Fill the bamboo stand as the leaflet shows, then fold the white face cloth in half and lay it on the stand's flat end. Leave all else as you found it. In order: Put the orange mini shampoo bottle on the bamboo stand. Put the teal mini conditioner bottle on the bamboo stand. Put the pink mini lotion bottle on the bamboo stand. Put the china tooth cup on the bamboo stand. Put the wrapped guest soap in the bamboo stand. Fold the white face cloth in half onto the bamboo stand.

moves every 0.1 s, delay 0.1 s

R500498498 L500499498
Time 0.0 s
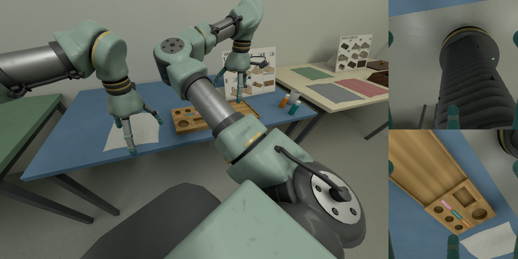C544 R540565380500600500421500438142t500418647i571541647m429541647e489524336 L453574325500600500579500562142t500582647i571459647m429459647e409520271

R500496498 L500496498
R500489498e500493501 L500489498e501492501
R500480499e500484501 L500480499e501483501
R500470499e501475501 L500471499e501474501
R500465498e501471500 L500466498e502470500
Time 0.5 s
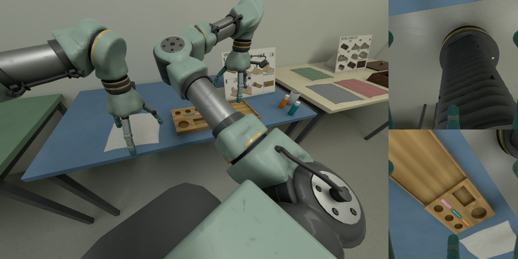C544 R540565380500600500421500438142t500418647i571541647m429541647e489523336 L453573325500600500579500562142t500582647i571459647m429459647e409520270

R500468498e501473500 L500469498e501473500
R500471498e500476501 L500472498e501475501
R500474499e500478501 L500474499e500476501
R500478499e499480502 L500478499e500478502
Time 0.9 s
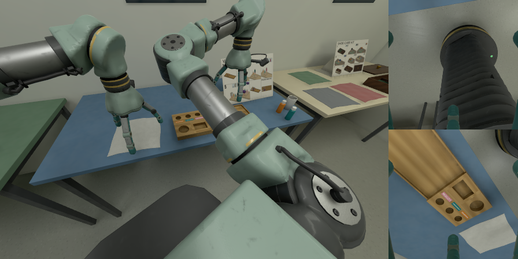C544 R540563380500600500421500438142t500418647i571541647m429541647e489522336 L453572325500600500579500562142t500582647i571459647m429459647e409519270

R500485499e499487502 L500485498e499485502
L500493498
hold
hold
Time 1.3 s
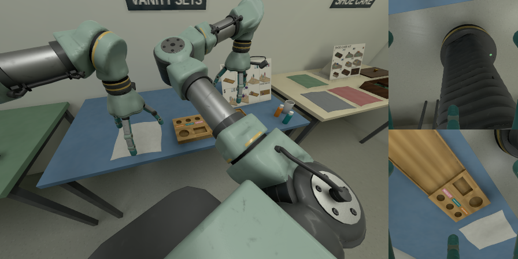C544 R540565380500600500421500438142t500418647i571541647m429541647e489524336 L453574325500600500579500562142t500582647i571459647m429459647e409520271

hold
hold
hold
hold
R502498498500501499500
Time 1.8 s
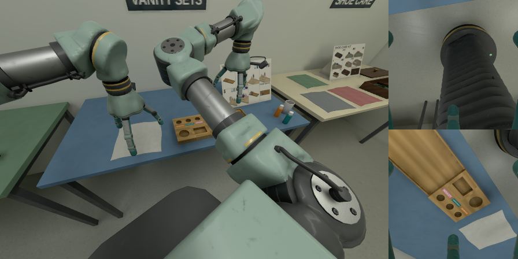C544 R540565380500600500421500438142t500418647i571541647m429541647e489524336 L453574325500600500579500562142t500582647i571459647m429459647e409520271

R505498499500502498500
R509499500501503496500
R512499501501504495500
R516499501501506493500
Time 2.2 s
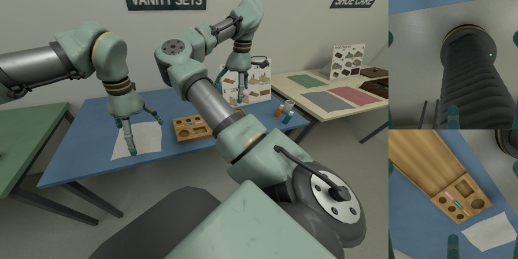C544 R542565381503600500420502440142t500418647i571541647m429541647e489525336 L453574325500600500579500562142t500582647i571459647m429459647e409520271

R519499501501507491500
R523498502501508489500
R526498502501509487500
R529496502502511486500e508521510
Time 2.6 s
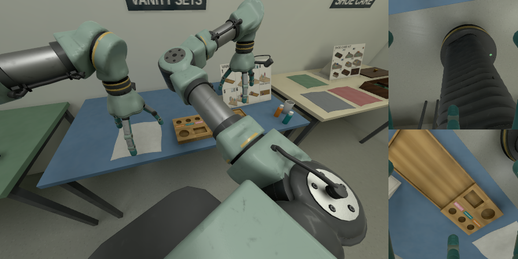C544 R549565382513599500416511447142t500418647i571541647m429541647e490530339 L453574325500600500579500562142t500582647i571459647m429459647e409520271

R532494502503512484500
R534492503504512482500
R536490503504512480500
R536488503504513478500
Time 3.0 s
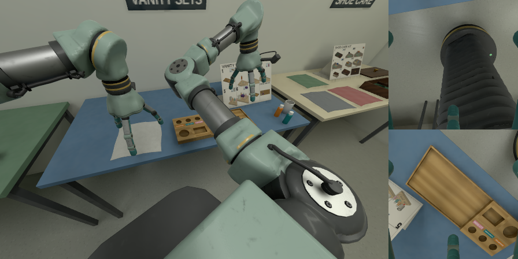C544 R560564383531595500413529459142t500418647i571541647m429541647e493537342 L453574325500600500579500562142t500582647i571459647m429459647e409520271

R536485503505513476500
R535481503506513474500e515539509
R534478504507512472500e516538508
R532474505508511469500
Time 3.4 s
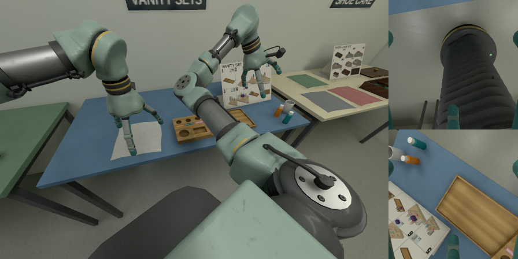C544 R573559385556583499420554474142t500418647i571541647m429541647e498549346 L453574325500600500579500562142t500582647i571459647m429459647e409520270

R527471507509510467500
R522468509510508465500
R515465512511506464500
R508464514511504462500
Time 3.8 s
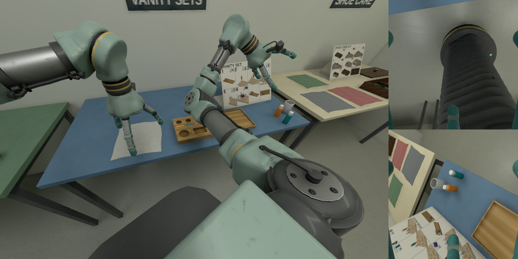C544 R583549388583556499444582490142t500418647i571541647m429541647e505563348 L453574325500600500579500562142t500582647i571459647m429459647e409520271

R499465517511501461500
R490467520511498459500
R480470523509496457500
R471476525508495455500
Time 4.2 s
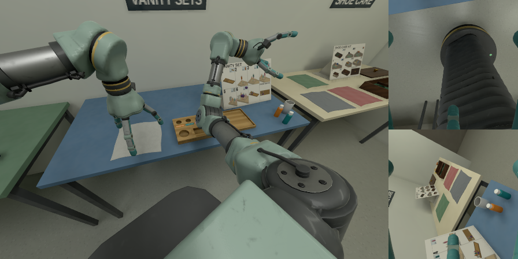C544 R583536395599514502486599503142t500418647i571541647m429541647e515579348 L453574325500600500579500562142t500582647i571459647m429459647e408520270

R463483524505495453500
R458489520502498449500e553537489
R455491511499505445500e558529490
R458489499498513445500e556517493
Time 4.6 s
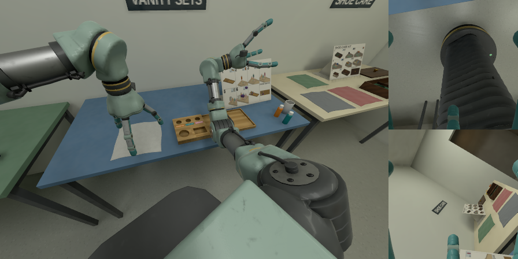C544 R571529403591460505540591509142t500418647i571541647m429541647e529593345 L453574325500600500579500562142t500582647i571459647m429459647e409520270

R462486488499520449500e547507496
R465482480501526455500e537498499
R465479474503530461500e530492502
R464478472506533465500e525488504
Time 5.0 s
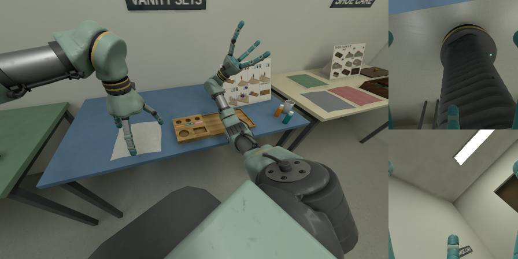C544 R556524399554416489583555493142t500418647i571541647m429541647e546598343 L453574325500600500579500562142t500582647i571459647m429459647e408520270

R463479470508535468500e522488504
R461482471511538470500
R460486472514539472500
R459490474517541474500
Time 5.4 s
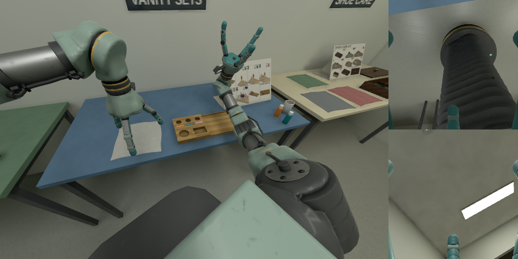C544 R543518389511406467589524461142t500418647i571541647m429541647e555595344 L453574325500600500579500562142t500582647i571459647m429459647e408520270

R458496477520541476500
R459502482522541477500e516483504
R461509488524541477500e516483505
R464515495526540477500e515484503
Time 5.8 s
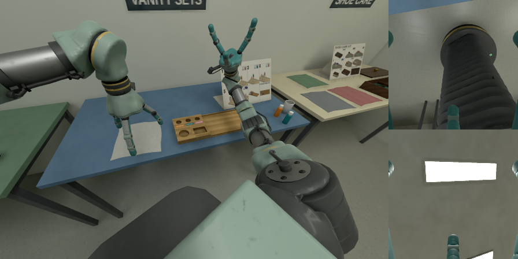C544 R527518382466418453567514427142t500418647i571541647m429541647e562589345 L453574325500600500579500562142t500582647i571459647m429459647e408520270

R468521501528538477500e516483503
R473526508530536477500e515481503
R479530514531535476500e517481502
R486533520531533475500e517482500
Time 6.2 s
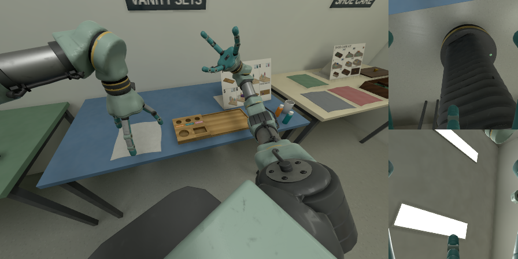C544 R515526384428448455536528411142t500418647i571541647m429541647e568584346 L453574325500600500579500562142t500582647i571459647m429459647e408520270

R494536524532531474500e517483499
R502538529532529473500e517482500
R509538532532527471500e517482499
R517537534531524469500e516480499
